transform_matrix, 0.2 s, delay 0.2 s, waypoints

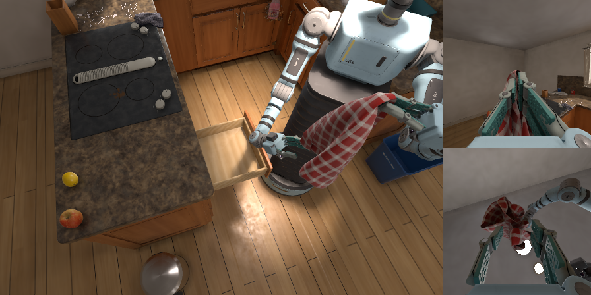R 464 -85 1187, 25 69 68, -94 34 0, 54. L 497 17 1556, 16 -95 26, -98 -17 -1, 3. Camera 923 -159 1970, -39 -20 -90, -45 89 0
right matrix: 0.235 -0.939 0.252 0.464 0.633 0.344 0.693 -0.085 -0.738 -0.003 0.675 1.187; gripper: 0.054
left matrix: -0.052 -0.985 0.165 0.497 0.253 -0.172 -0.952 0.017 0.966 -0.008 0.258 1.556; gripper: 0.003

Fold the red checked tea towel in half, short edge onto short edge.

right matrix: 0.235 -0.939 0.252 0.468 0.631 0.344 0.695 -0.077 -0.740 -0.004 0.673 1.203
left matrix: -0.052 -0.985 0.164 0.497 0.254 -0.171 -0.952 0.017 0.966 -0.008 0.259 1.556; gripper: 0.000
